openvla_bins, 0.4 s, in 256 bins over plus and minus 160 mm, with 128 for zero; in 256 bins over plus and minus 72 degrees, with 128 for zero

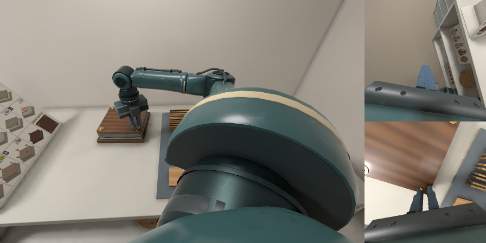R -188 16 658, -1 76 65, 84 -35 42, 12. L -469 330 97, -33 60 73, 44 -58 68, 0. Base. Head -64 40. Camera 518, 0 -77 -64

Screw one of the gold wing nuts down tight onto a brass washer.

129 129 129 127 189 179 22 128 128 128 128 128 128 0 128 128 128 128 128
